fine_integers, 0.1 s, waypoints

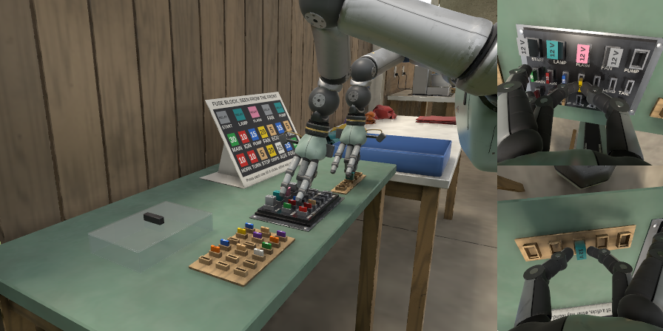R 390 -243 42, 2 12 -99, 17 98 12, 20, tips 0 -20 145, 23 102 129, 0 18 147, -23 102 129. L 480 16 54, 17 10 -98, -15 -98 -12, 0, tips 0 9 144, 23 -78 144, 0 -7 145, -23 -84 143. Base. Camera 262 951 373, 36 -90 -26, -93 -37 -1
39001,-24257,4164,2765,31108,1867,2022,0,-1973,14454,2303,10229,12935,0,1819,14653,-2303,10236,12907,47992,1625,5374,-30118,2401,-2479,0,0,885,14372,2303,-7847,14448,0,-723,14518,-2303,-8368,14329,0,0,0

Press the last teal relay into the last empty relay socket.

38997,-24077,4167,2733,30991,1802,2037,0,-1963,14459,2303,10200,12972,0,1763,14667,-2303,10199,12944,48013,1625,5390,-30115,2401,-2479,0,0,-1245,13166,2303,-7855,14441,0,2312,12482,-2303,-8789,13949,17,-40,-1
